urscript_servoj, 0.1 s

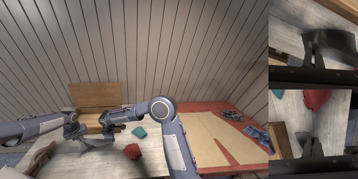R joints -33 54 19 89 -34 60 -21, 390 119 170, 1 -1 -100, -100 0 -1, 6. L joints 16 15 4 113 -27 51 -156, 390 320 191, 1 0 -100, 33 -94 0, 7. Torso joints 563. Base. Camera 61 -5 795, 83 -6 -56, -8 -100 0
servoj([-0.5726, 0.9347, 0.3233, 1.5525, -0.5978, 1.0400, -0.3630]) # right
rq_move(241) # right
servoj([0.2761, 0.2638, 0.0613, 1.9647, -0.4738, 0.8825, -2.7244]) # left
rq_move(239) # left
set_torso([0.563])
set_base([0.000, 0.000, 0.0000])

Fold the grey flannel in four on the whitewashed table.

servoj([-0.5853, 0.9226, 0.3142, 1.6344, -0.6077, 0.9803, -0.3166]) # right
rq_move(237) # right
servoj([0.2813, 0.2455, 0.0507, 2.0465, -0.4966, 0.8217, -2.6990]) # left
rq_move(244) # left
set_base([0.000, 0.000, -0.0003])
